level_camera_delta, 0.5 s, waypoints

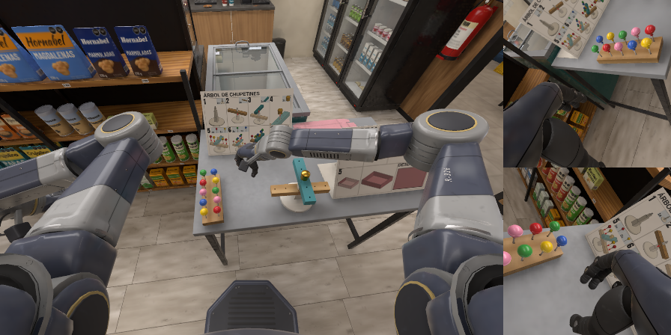R -14 535 406, 0 100 -1, -68 1 74, 44, tips 15 17 125, 24 76 125, 6 76 125, -10 40 66, -21 39 60. L -437 498 226, 0 100 -1, -55 -1 -84, 96, tips 15 12 123, 21 -106 124, 4 -106 125, -13 -107 122, -28 -104 102. Base. Head 0 52. Camera 1520, 0 79 61, 100 0 0

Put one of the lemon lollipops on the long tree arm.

R364548516501475500499i500500500m500500500r500500500l500500500 L500500500500500500500t500500500 B500500500
